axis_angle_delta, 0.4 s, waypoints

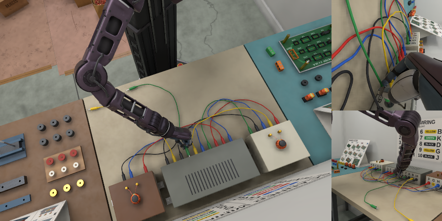R 432 -347 37, 55 -27 -79, 44 90 -1, 0, tips 13 32 104, 14 46 105, 6 37 57, -8 34 51, -17 33 46. Base. Camera 544 -514 965, -28 23 -93, 72 69 -5

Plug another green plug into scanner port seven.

position: 0.5 -0.3 0.3; thumb: 0.1 1.0 -0.4; index: 0.2 -1.0 -0.4; middle: 0.0 0.0 -0.3; ring: 0.0 0.0 -0.3; little: 0.0 0.0 -0.2
base: 0.0 0.0 0.0
